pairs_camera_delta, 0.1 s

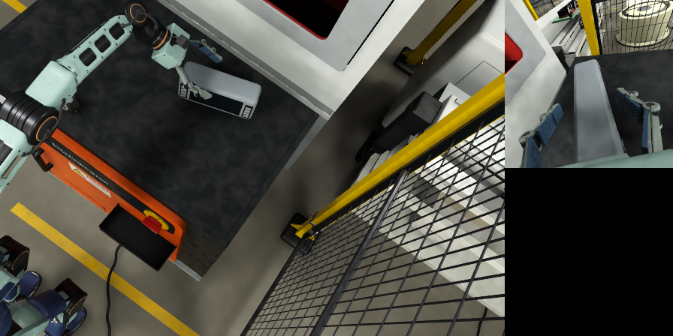R -116 -261 1283, 65 39 65, -21 92 -34, 112. Camera 2194, 20 -34 -92

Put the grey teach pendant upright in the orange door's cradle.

position x=+5 y=+10 z=+20 rotation rx=+0.1 ry=+0.0 rz=-0.1
